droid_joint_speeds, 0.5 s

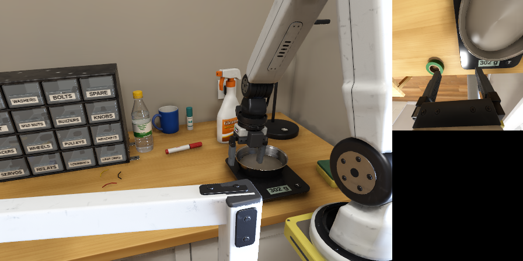R joints -7 11 136 10 33 -2, 408 53 106, 0 9 -100, 0 -100 -9, 67. Camera -119 298 455, 88 -20 -42, -24 -97 -4

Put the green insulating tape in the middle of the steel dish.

[-0.65, 0.16, 0.08, -0.28, -0.24, 0.88, 0.02]
